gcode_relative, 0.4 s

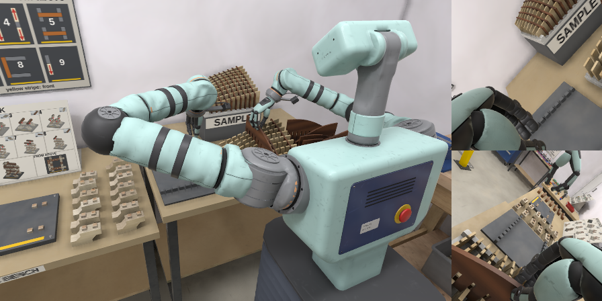R 524 -38 170, -1 3 -100, 2 100 3, 2, tips 12 31 105, 17 46 105, 3 47 105. L 461 242 221, 1 0 -100, -100 0 -1, 12, tips 13 -27 105, 18 -51 105, 3 -52 105. Base. Camera -317 493 658, 77 -36 -52, -40 -91 4

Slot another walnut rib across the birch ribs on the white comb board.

T1 G91 G1 X0.6 Y0.1 Z-8.4 A0.0 B0.0 C0.0 S0.0
T2 G91 G1 X0.0 Y0.0 Z0.0 A0.0 B0.0 C0.0 S12.1
